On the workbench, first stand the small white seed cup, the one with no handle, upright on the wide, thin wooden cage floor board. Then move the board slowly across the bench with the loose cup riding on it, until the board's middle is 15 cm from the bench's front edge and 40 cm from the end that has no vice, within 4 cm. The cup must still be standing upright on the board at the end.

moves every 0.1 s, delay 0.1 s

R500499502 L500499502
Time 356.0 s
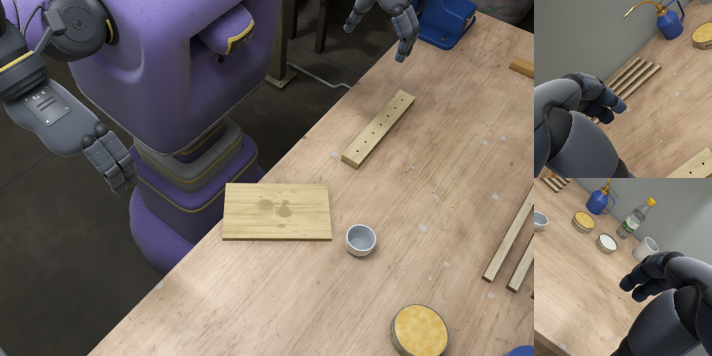C555 R447615334500600500577500437083t517489604i526592607m507592607e359588373 L546618400501600501422500563082t517511604i526408607m507408607e560593481

Re501506494
R499498502e501516486
Re502522481
Re504524479
Re505524480
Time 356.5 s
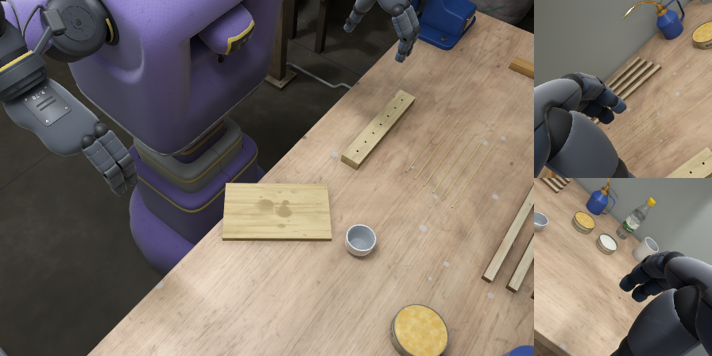C555 R447615334500600500577500437083t517489604i526592607m507592607e359596366 L546618400501600501422500563082t517511604i526408607m507408607e560593481

Re508522481
Re509523481
R499503501499501500500e508521485
R499510501499503500500
R501522502500505500500
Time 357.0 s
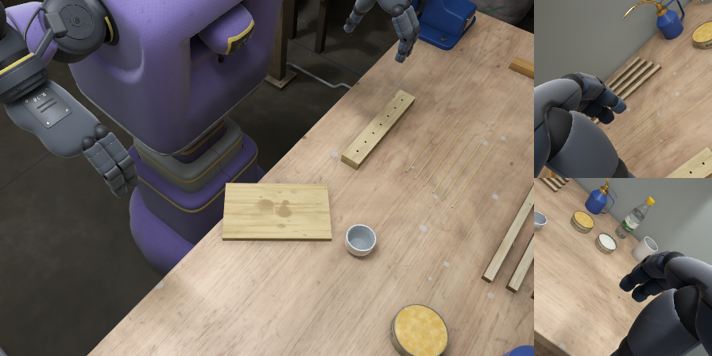C555 R447618334500600500576500435083t517489604i526592607m507592607e362607358 L546618400501600501422500563082t517511604i526408607m507408607e560594481

R504534502500508500500
R509542502500511500500
R515545502500512500500
R521542502500511500500 L500499501
R524534501500510500500
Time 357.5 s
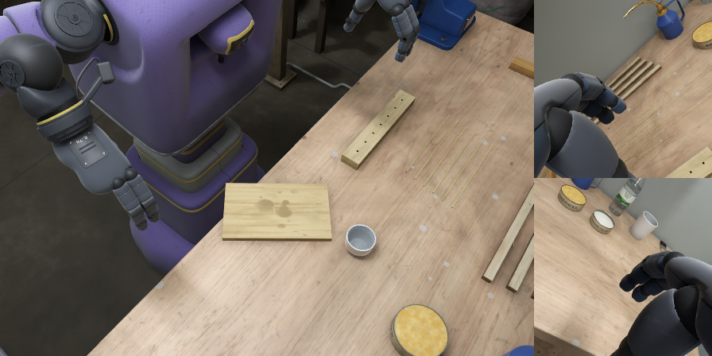C555 R454640334500600500563500422083t517489604i526592607m507592607e364611355 L546618400501600501422500563082t517511604i526408607m507408607e560593481

R524528501500509500500e541560466
R528525502500510500500e551561471
R535520503499510500500e559552476
R542517503499510500500e564542481
R547514503500511500500e564526486
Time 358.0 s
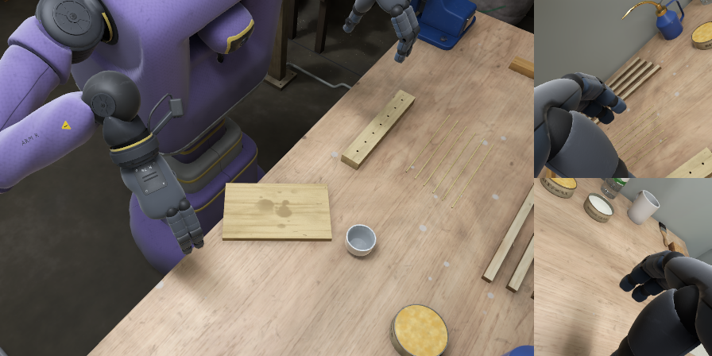C555 R472654334500600500547500412083t517489604i526592607m507592607e392639340 L546618400501600501422500563082t517511604i526408607m507408607e560593481

R550510504500512500500e563509490
R551506504499512500500e561496494
R551503503499512500500e558489497
R552500503500512500500e556483501
R553499503500512499500e555478505
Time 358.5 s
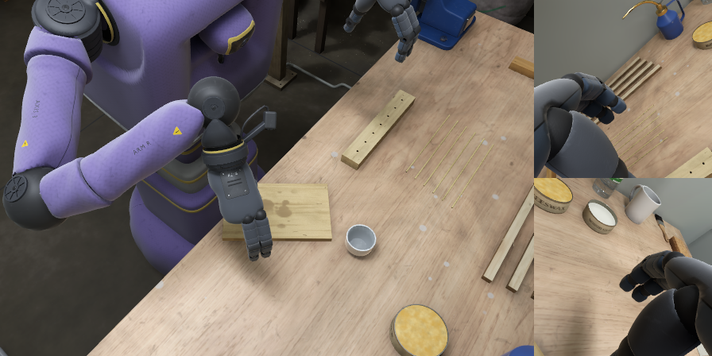C555 R500657335499600500525501403083t517489604i526592607m507592607e424637337 L546618400501600501422500563082t517511604i526408607m507408607e560593481

R552499503500512499500e553475509
R551499504500512500500e552473514
R552498503500512500500e553473520
R550498503500511499500e551482525
R547499503500509499500e548492529
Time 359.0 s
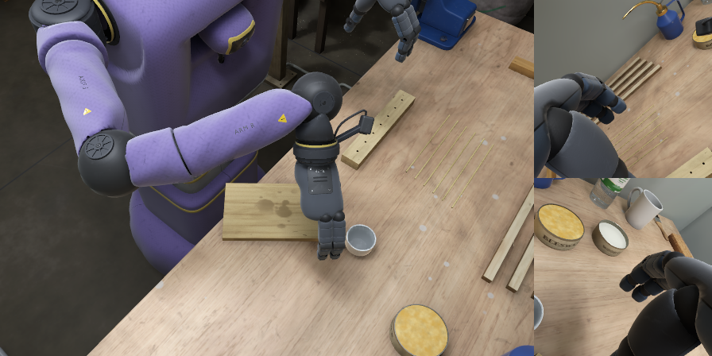C555 R528657335499600500503500400083t517489604i526592607m507592607e453624345 L546618400501600501422500563082t517511604i526408607m507408607e560593481

R538499503500506499500
R526499502
R513499501
R504499501
hold
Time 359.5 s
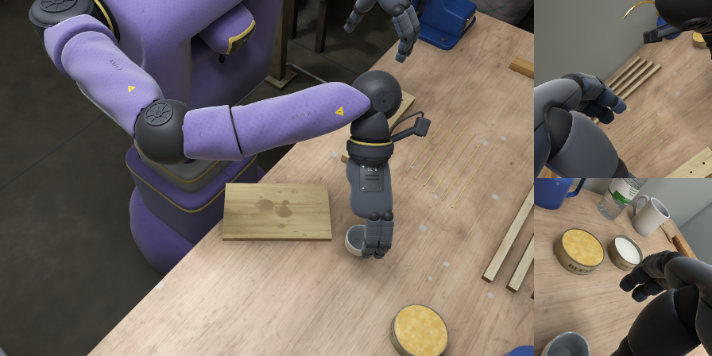C555 R541657335500600500497500400083t517489604i526592607m507592607e465622354 L546618400501600501422500563082t517511604i526408607m507408607e560593481

hold
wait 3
R498498502
hold
hold
hold
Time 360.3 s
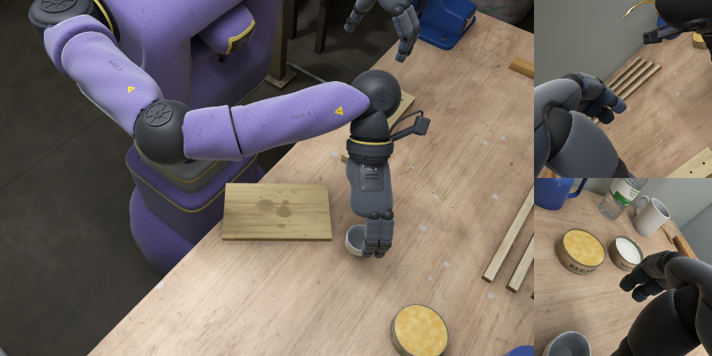C555 R541657336500600500498500400083t517489604i526592607m507592607e465622353 L546618400501600501422500563082t517511604i526408607m507408607e560593481

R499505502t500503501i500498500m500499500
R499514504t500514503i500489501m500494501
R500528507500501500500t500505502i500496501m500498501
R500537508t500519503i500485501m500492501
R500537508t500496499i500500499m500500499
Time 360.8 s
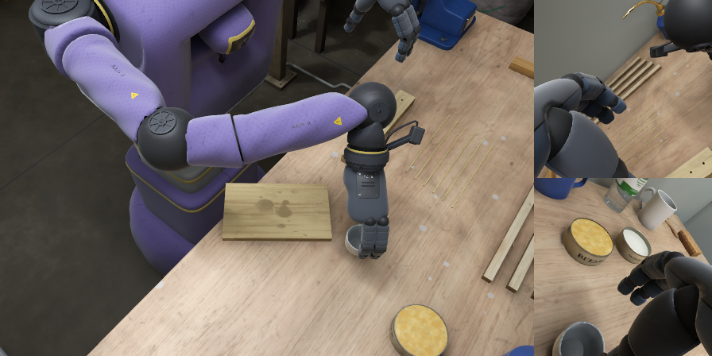C555 R541669338500600500497500400071t517499607i526586608m507586608e465629354 L546618400501600501422500563082t517511604i526408607m507408607e560593481

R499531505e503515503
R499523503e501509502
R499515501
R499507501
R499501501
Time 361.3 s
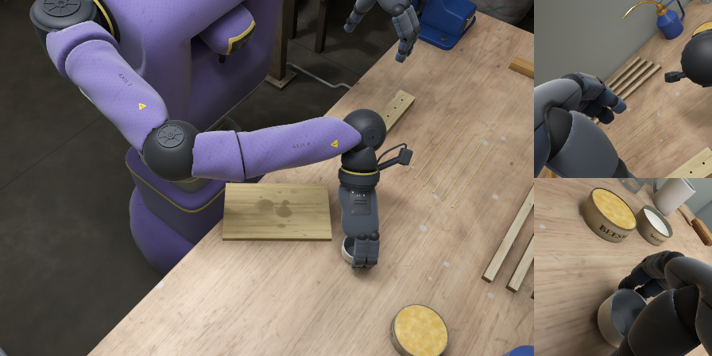C555 R541680339500600500497500400077t517494606i526587606m507587606e465634354 L546618400501600501422500563082t517511604i526408607m507408607e560593481

hold
hold
R497498497
R495498493
R495499492
R495499493
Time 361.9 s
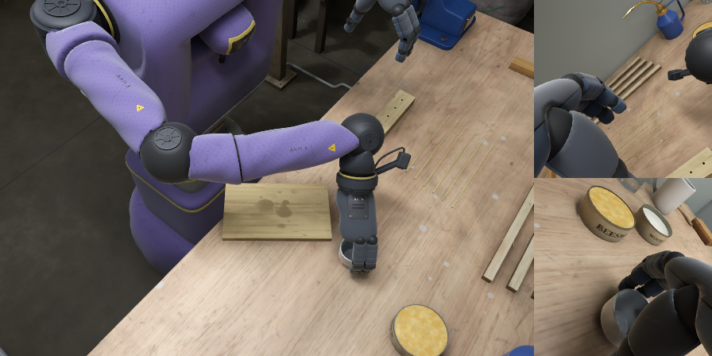C555 R540681337500600500497500400078t517494605i526587606m507587606e464634353 L546618400501600501422500563082t517511604i526408607m507408607e560593481

hold
hold
hold
R497498498
R495498496
R493499495
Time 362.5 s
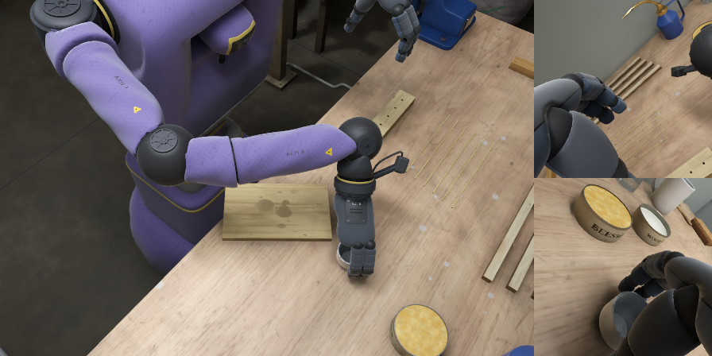C555 R539680335500600500497500400078t517494605i526587606m507587606e462634352 L546618400501600501422500563082t517511604i526408607m507408607e560593481

R494499495
R496498497
R498498500
hold
hold
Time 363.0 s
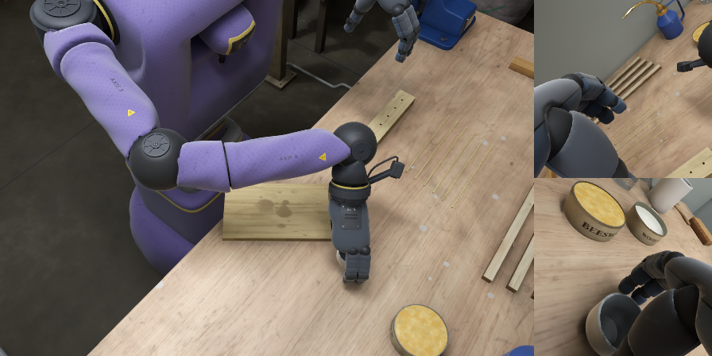C555 R537680333500600500497500400078t517494605i526587606m507587606e461634351 L546618400501600501422500563082t517511604i526408607m507408607e560593481

Rt500512500i500488500m500488500
hold
Rt500511500i500488500m500488500
Rt500510500i500489500m500489500
Rt500502500i500497500m500498500
Rt500506500i500495500m500497500
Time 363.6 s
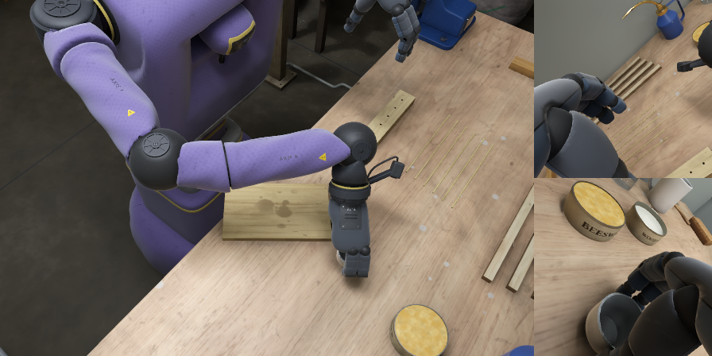C555 R537680333500600500497500400047t517508606i526571607m507571607e461634351 L546618400501600501422500563082t517511604i526408607m507408607e560593481

Rt500509499i500494499m500497499
hold
Rt501508499i500493499m500496499
Rt501508499i500493499m500496500
hold
hold
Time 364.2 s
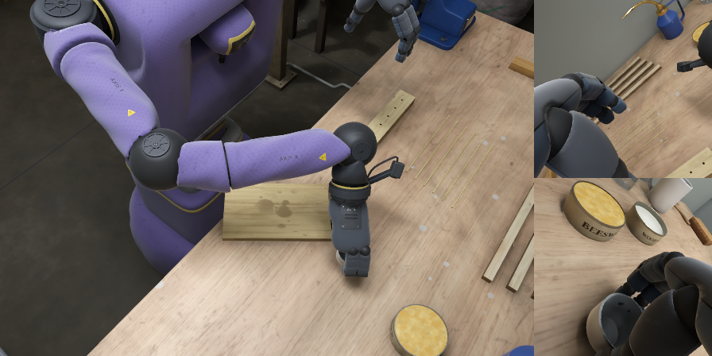C555 R537680333500600500497500400044t516510605i526570606m507570606e461634351 L546618400501600501422500563082t517511604i526408607m507408607e560593481

R499492501
R497483502
R489473508
R480469515
R468477522e481491486
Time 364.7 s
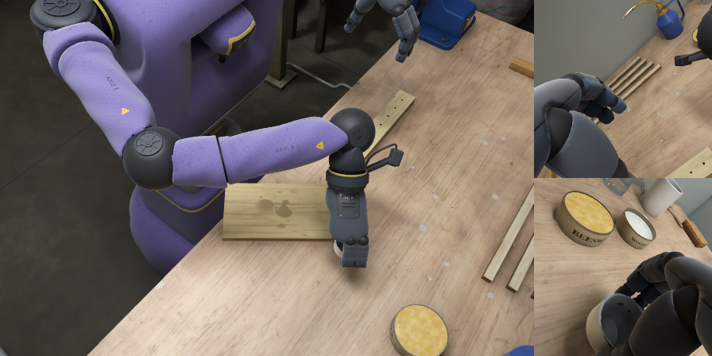C555 R533671336500600500497500400044t516510605i526570606m507570606e457631348 L546618400501600501422500563082t517511604i526408607m507408607e560593481

R459489528499500501500e475487484
R455496531t502509500e474482485
R455498532e477478488
R457502530e480476491
R462504527e487476496
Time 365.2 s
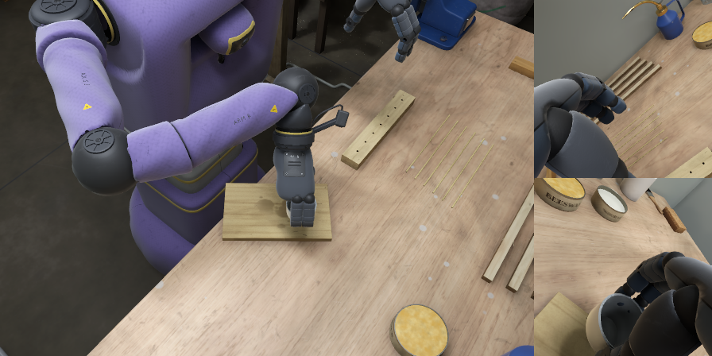C555 R511669352500600499497499400044t517510606i526570606m507569606e444621341 L546618400500600501422500563082t517511604i526408607m507408607e560593481

R474507519e492482498
R485509511e497489500
R494506505e501496501
Re502499501
R499499501
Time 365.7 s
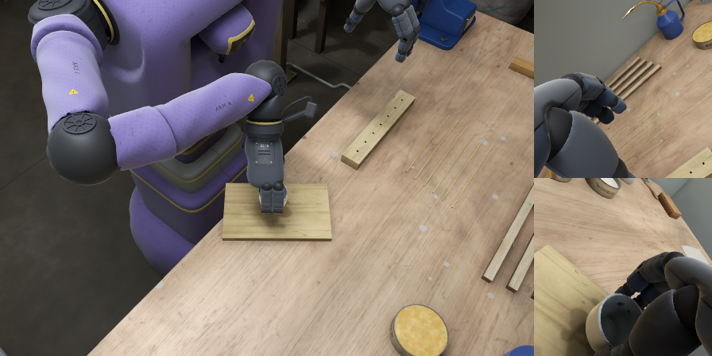C555 R503672358500600499497499400044t517510606i526570606m507570606e442615341 L546618400500600501422500563082t517511604i526408607m507408607e560593481

R499498501
R499499501
R501502500e502498501
R503505500500499500500e504497502
R503508499e504496502
R503510499500498500500e504499502
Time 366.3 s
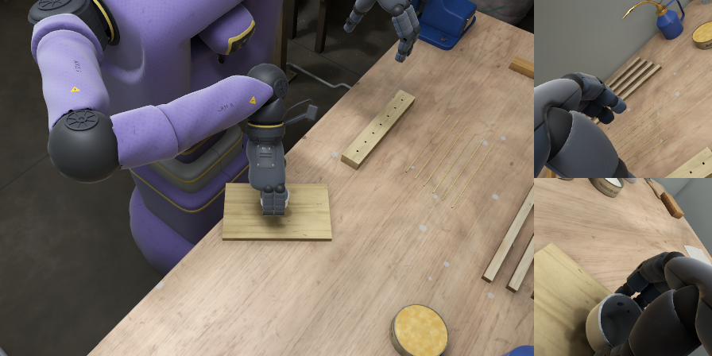C555 R504675357500600500498500400044t517510606i526570606m507570606e443614341 L546618400501600501422500563082t517511604i526408607m507408607e560593481

R502508499
R500506500500499500500
R500503501
hold
hold
Rt501506500i500497499m500499500
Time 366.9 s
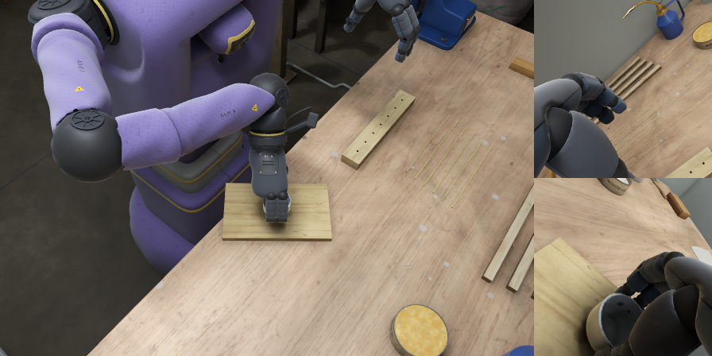C555 R505678357500600500500500400044t517510606i526570606m507570606e443615341 L546618400501600501422500563082t517511604i526408607m507408607e560593481

Rt500495501i500509499m500507500
Rt499477497i500525495m500526495
Rt502464489i500536489m500537489
Rt500466485i500535487m500535487
Rt499480488
Rt500491492i500510494m500510494
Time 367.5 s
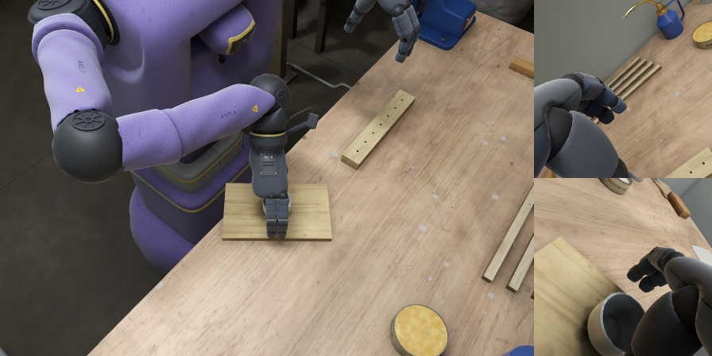C555 R505678357500600500500500400083t517472594i526610595m507610595e443615341 L546618400501600501422500563082t517511604i526408607m507408607e560593481

hold
Rt501498498
R497499501t500499498
R493500501
R486501501
R478503501
